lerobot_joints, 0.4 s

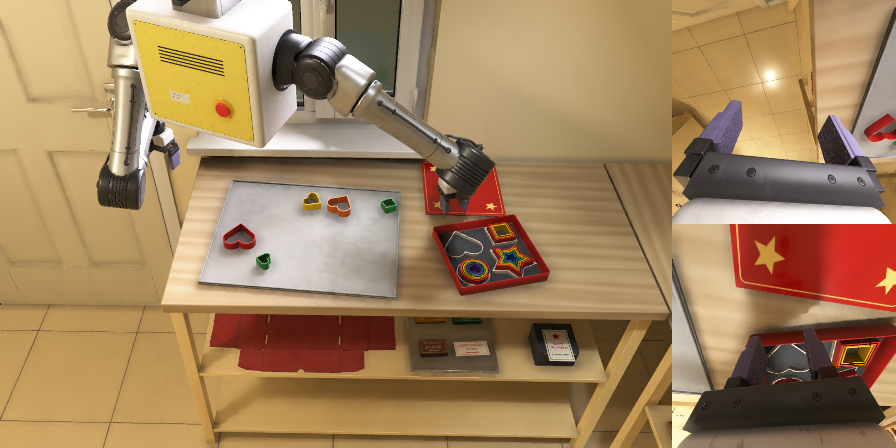R joints -1 64 -34 91 59 -60 -23, 333 -507 81, 0 0 -100, 65 -76 0, 47. L joints -42 -9 25 138 10 -96 -23, 111 324 148, 0 0 -100, 0 -100 0, 94. Torso joints 653. Base. Camera -1067 -747 1319, 66 29 -69, 40 -92 0
{"right_j1.pos": -0.5, "right_j2.pos": 64.1, "right_j3.pos": -34.0, "right_j4.pos": 91.0, "right_j5.pos": 58.7, "right_j6.pos": -59.9, "right_j7.pos": -23.1, "right_grip.pos": 50, "left_j1.pos": -41.8, "left_j2.pos": -9.1, "left_j3.pos": 25.0, "left_j4.pos": 138.2, "left_j5.pos": 10.1, "left_j6.pos": -96.5, "left_j7.pos": -23.5, "left_grip.pos": 100, "t1.pos": 653.0, "forward.pos": 0.0, "left.pos": 0.0, "turn_left.pos": 0.0}

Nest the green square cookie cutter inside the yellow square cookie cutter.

{"right_j1.pos": 0.8, "right_j2.pos": 59.0, "right_j3.pos": -37.3, "right_j4.pos": 101.5, "right_j5.pos": 48.9, "right_j6.pos": -66.6, "right_j7.pos": -12.8, "right_grip.pos": 53, "left_j1.pos": -41.8, "left_j2.pos": -9.1, "left_j3.pos": 25.0, "left_j4.pos": 138.2, "left_j5.pos": 10.2, "left_j6.pos": -96.5, "left_j7.pos": -23.5, "left_grip.pos": 100, "t1.pos": 653.0, "forward.pos": 0.0, "left.pos": 0.0, "turn_left.pos": 0.0}
